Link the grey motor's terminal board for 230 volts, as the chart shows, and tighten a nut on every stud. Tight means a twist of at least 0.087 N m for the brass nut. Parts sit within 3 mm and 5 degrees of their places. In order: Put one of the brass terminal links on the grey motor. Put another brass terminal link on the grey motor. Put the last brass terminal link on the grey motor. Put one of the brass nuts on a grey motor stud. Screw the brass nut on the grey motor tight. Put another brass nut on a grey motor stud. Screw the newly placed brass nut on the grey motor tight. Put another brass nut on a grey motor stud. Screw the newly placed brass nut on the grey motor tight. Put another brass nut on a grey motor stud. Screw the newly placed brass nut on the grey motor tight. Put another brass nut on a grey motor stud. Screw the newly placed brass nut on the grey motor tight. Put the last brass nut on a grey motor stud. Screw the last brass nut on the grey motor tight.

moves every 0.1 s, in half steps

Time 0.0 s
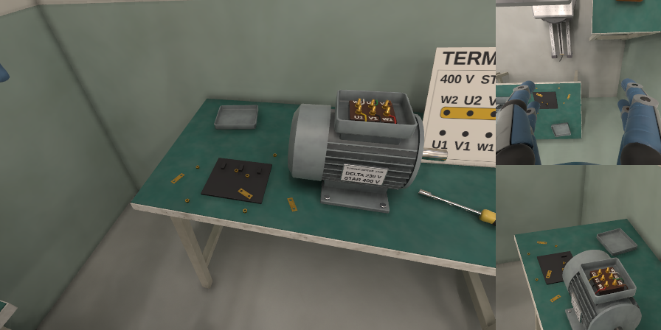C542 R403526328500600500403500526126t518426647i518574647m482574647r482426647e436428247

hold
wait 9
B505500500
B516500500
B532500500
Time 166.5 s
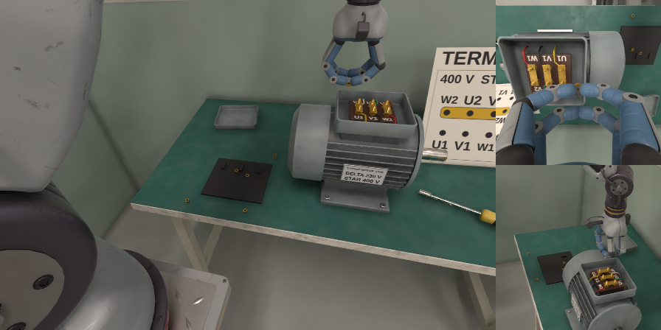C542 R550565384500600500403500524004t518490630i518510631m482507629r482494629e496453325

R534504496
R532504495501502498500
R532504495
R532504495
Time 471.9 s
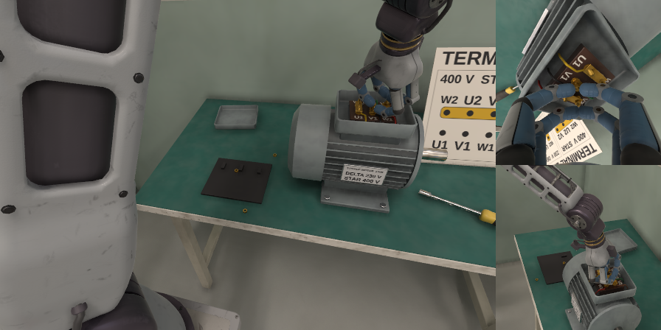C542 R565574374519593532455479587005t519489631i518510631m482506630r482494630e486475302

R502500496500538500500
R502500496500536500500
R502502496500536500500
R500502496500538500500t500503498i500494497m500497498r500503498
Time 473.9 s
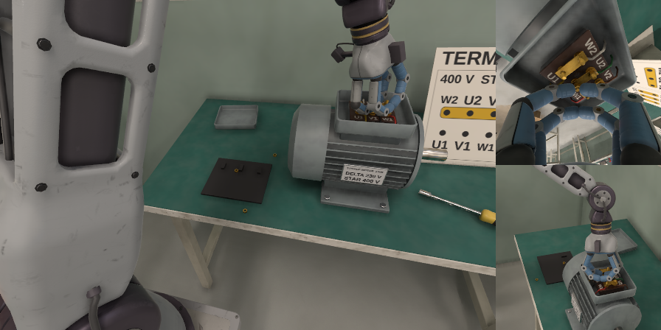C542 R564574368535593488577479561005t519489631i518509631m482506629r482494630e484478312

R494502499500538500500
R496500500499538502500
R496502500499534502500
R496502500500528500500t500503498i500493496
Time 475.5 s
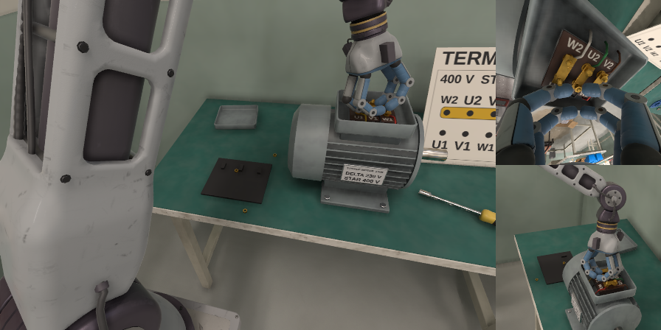C542 R562575367528593476593480529013t519485630i518514631m482510630r482490630e487481316

R500500500500502500500i500502500
Rm500502500r500498500
R502496501500496500500t500501500m500502500r500497500
R502492501500488500500
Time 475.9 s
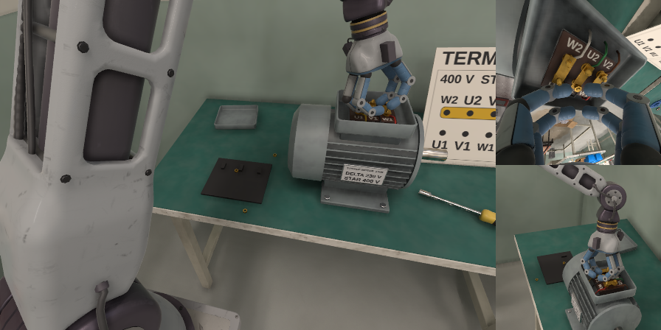C542 R563574368528593477593480531014t519485630i518515631m482513630r482487630e487481316

R504494500500468500500
R508498502500444500500
R510498503500424500500
R509498505500412500500m500501501r500500501
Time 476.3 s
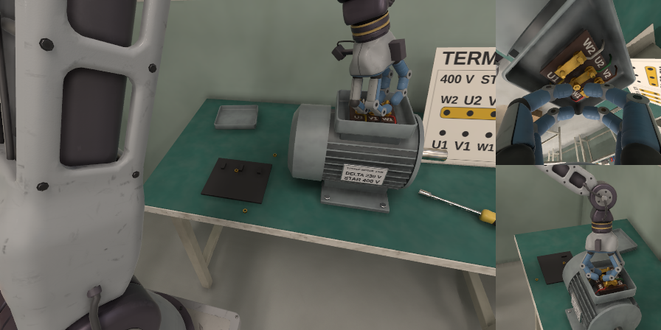C542 R564573368535593491570480568014t519485630i518515631m482513630r482486630e484478311

R508498506501410498500
R507500508501412498500
R504500509500416500500
R504500509500420500500
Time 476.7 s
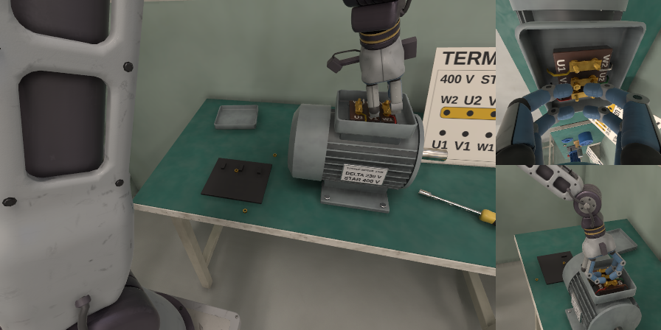C542 R566573371534593514516479597014t519485630i518515631m482514631r482486631e482474304

R502500510502424501500
R500502509500426500500
R500502509500424500500
R500502509500424500500
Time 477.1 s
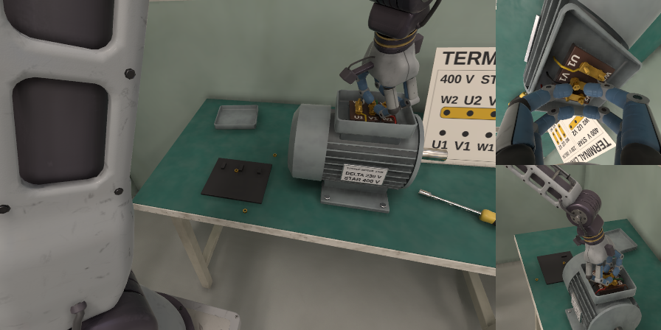C542 R565574373521593530462479590014t519485630i518515631m482514631r482486631e484474302

R498502508500426500500
R497500510500434500500
R497504505500454500500
R497508501502476501500
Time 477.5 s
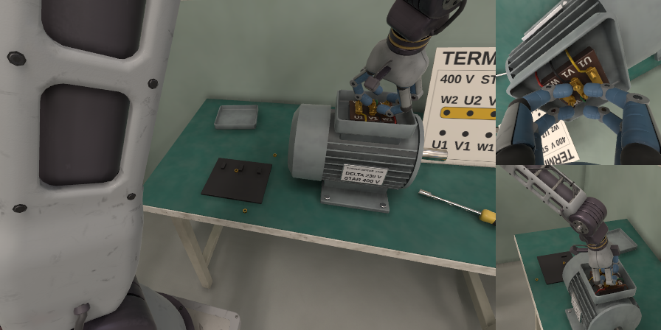C542 R564574375508593536430479568014t519485630i518515631m482514631r482486631e489477302

R498504499
R500502500500498500500
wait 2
Rt500503500i500497499m500497500r500503500
Rt500505500i500494499m500495500r500505500
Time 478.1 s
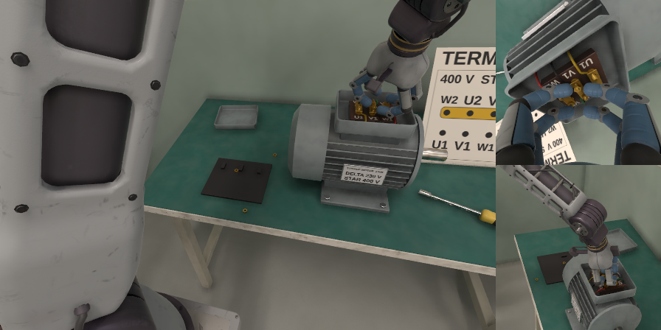C542 R564575375507593537428479567013t519486630i518515631m482514631r482486631e490477302

R502500501m500495500r500505500
Rt500501500i500495500m500495500r500505500
Rt500498500i500500501m500495500r500505500
R500500500m500495500r500505500
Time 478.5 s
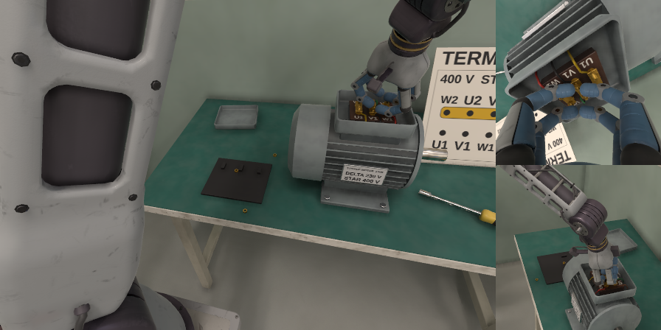C542 R564574375507593537428479567006t519488631i518510631m482508631r482492631e490477302

Rt500502499i500497498m500498498r500502498
Rt500504498i500494497m500496496r500504496
hold
Rt500504498i500494497r500504497
Rr500504498
hold
Rt500503499i500495498m500497499r500503499
Ri500496498m500498499r500502499
hold
Rt500502499m500498499r500502499
hold
R500500500500504500500
R500500500500512500500
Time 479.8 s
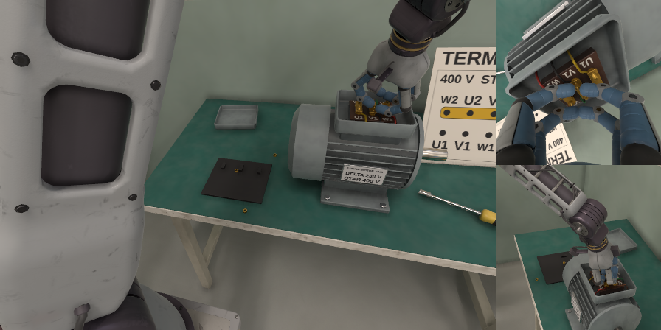C542 R564574375507593536429479567005t519489631i518510631m482507630r482494630e490477302

R501500498500520500500
R502500496500528500500
R502500496500534500500
R502500496500536500500
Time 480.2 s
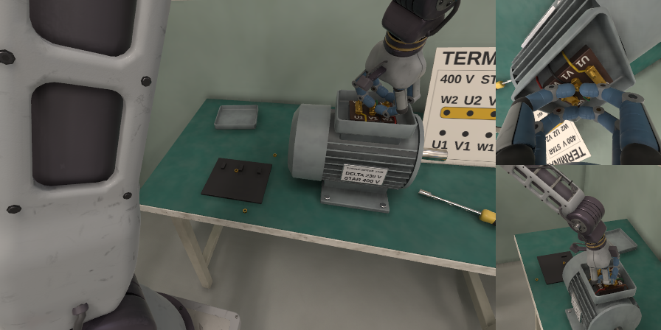C542 R565574374514593534444479580005t519489631i518510631m482507630r482494630e488476302

R502500496500538500500
R502500496500538500500
R500500496500536500500
R500500496500536500500
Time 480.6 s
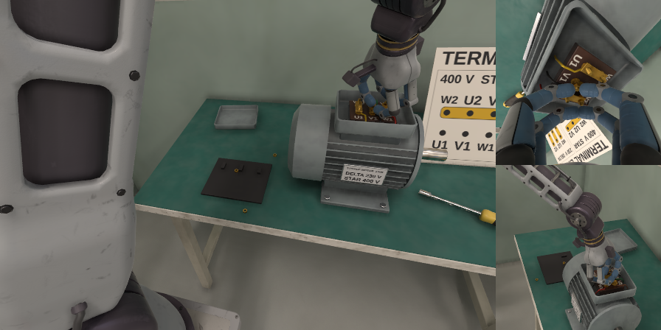C542 R566574373523593529468479592005t519489631i518510631m482507630r482494630e485475302

R500500496500536500500
R500500496500538500500
R498500495500538500500
R498502495498536499500
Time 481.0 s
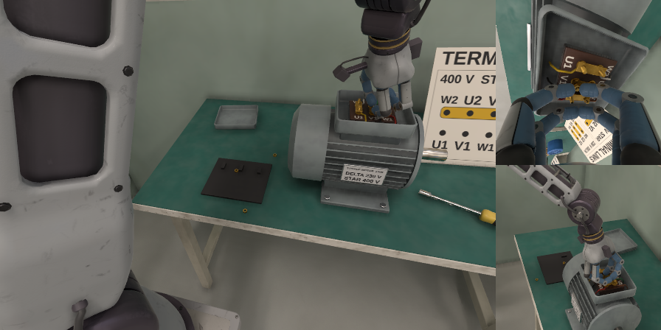C542 R566574372530593522494479598005t519488631i518510631m482507630r482494630e483474303

R498502495500536500500
R498502495500538500500
R497502496499538502500t500503499i500495498m500497499r500503499
R497502496499536502500t500503498
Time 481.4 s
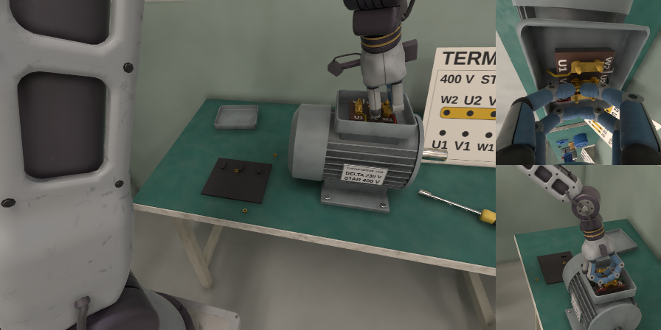C542 R566574371534593513521479596005t519489631i518510631m482507630r482494630e482475304

R497502496500536500500t500504498i500494497m500496498r500504498
R497502496500538500500
R496502498500538500500
R496502498500538500500
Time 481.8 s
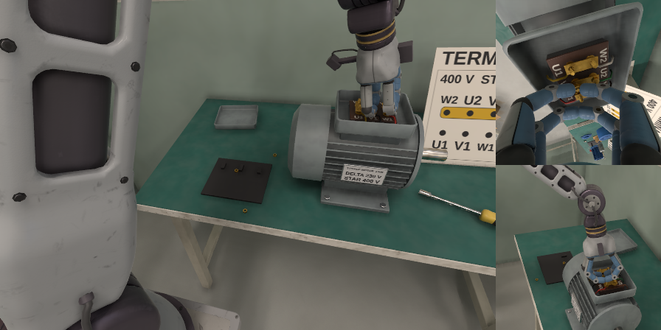C542 R565574370536593503546479586005t519489631i518510631m482506630r482494630e483475307

R496502498500536500500
R496502498500536500500
R496502500500538500500
R494502499500538500500
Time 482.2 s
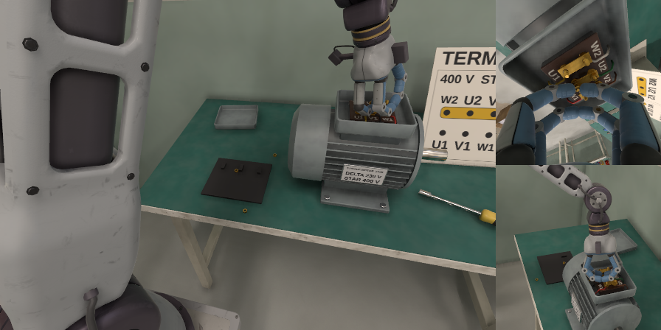C542 R565574369536593493568479570005t519489631i518510631m482506630r482494630e483477310

R494502499499536502500
R496502500499536502500
R496502500500536500500
R494502499500538500500
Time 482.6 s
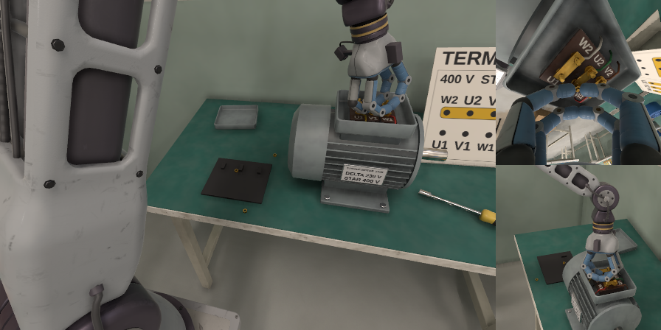C542 R564574368533593484584479550005t519489631i518510631m482506630r482494630e485479313

R494502499500536500500
R496502500499530502500
R496502500499522502500
hold
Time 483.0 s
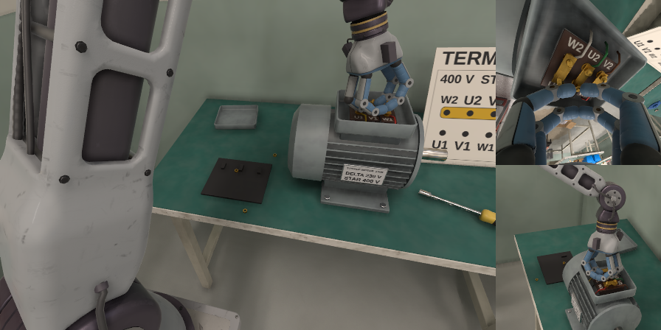C542 R562574367528593477593480530005t519490630i518510631m482506630r482494630e487481316

hold
R499504502500500500500t500502499i500494497
Rt500501499i500497498m500498499r500502499
Rt500499500i500500501m500501500r500499500
Ri500501500
Rt500499500m500501500r500499500
Rt500498500i500502500m500501500r500499500
Rt500497500i500503500m500502500r500498500
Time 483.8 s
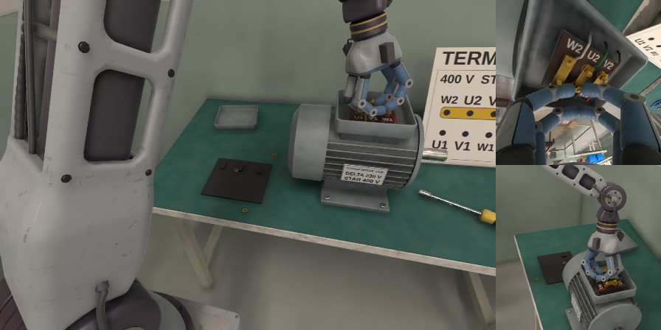C542 R562575368528593476594479528007t519489630i518512631m482508630r482492630e487481316

R500500500t500494501i500505501m500504500r500496500
hold
Rt500496500i500502500
hold
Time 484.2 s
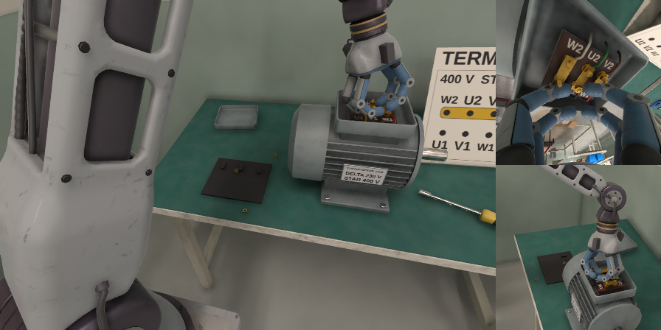C542 R562575367527593476594480529017t519483631i518516631m482511630r482489630e487481316

R500496500500496500500i500499500
R500492500500490500500
R504492502500470500500t500501500
R508498502500444500500t500502500m500502500r500498500
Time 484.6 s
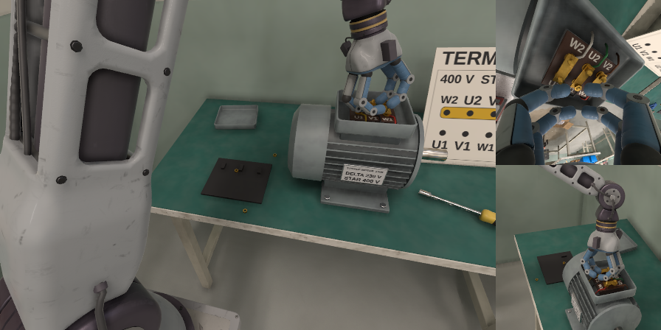C542 R563574368530593479590480538017t519482630i518515631m482512630r482489630e486480315

R511500501500424500500t500503500i500500499r500497500
R512500504500410500500m500502500
R510500507501408498500i500500499
R507498508501412498500
